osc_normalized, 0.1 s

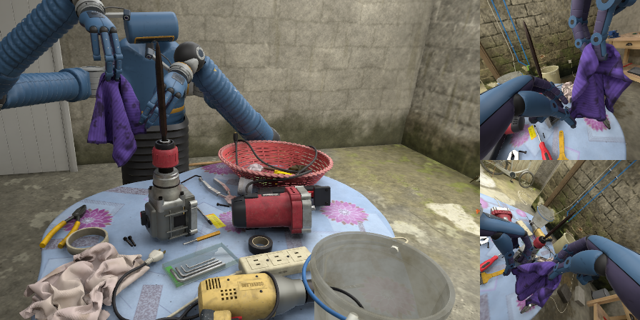R 860 -132 1062, 20 6 -98, 95 25 21, 2, tips 14 34 144, 24 53 142, 5 49 142, -9 36 57. L 868 -59 951, 17 -57 -80, -98 0 -21, 32, tips 15 -18 144, 23 -65 142, 6 -64 142, -9 -32 71. Camera 1753 -86 1203, -88 28 -38, 28 96 4

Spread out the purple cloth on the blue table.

[0.000, 0.001, 0.000, 0.000, 0.000, 0.000, 1.00, 0.000, 0.000, 0.000, 0.000, 0.000, 0.000, 0.000, 0.000, 0.000, 0.000, 0.000, 0.000, 0.003, -0.015, -0.018, -0.009, 0.007, -0.002, 0.53, 0.000, 0.042, -0.006, -0.002, -0.012, 0.005, 0.000, -0.010, 0.006, 0.000, 0.000, 0.011]
